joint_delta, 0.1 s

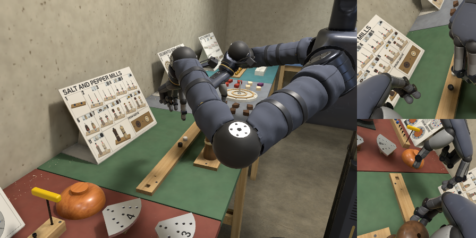R joints 75 18 -76 120 56 -79 52, 398 90 208, -6 6 -100, 67 74 0, 46, tips 15 15 124, 24 76 125, 6 76 125, -10 42 56, -22 42 51. L joints 54 60 -42 118 82 -74 8, 484 205 225, -6 -7 -100, -74 67 0, 68, tips 15 -5 124, 24 -88 125, 7 -88 125, -10 -40 66, -21 -40 59. Torso joints 720. Base. Camera 119 1014 579, 38 -84 -39, -91 -41 2

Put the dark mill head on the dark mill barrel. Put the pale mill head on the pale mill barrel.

R492503495500491506498485t501509499i499496500m500495499r500500501l501500500 L501499499500499499501501t500500500i500500500m500501500r500500499l499500500 B500500500
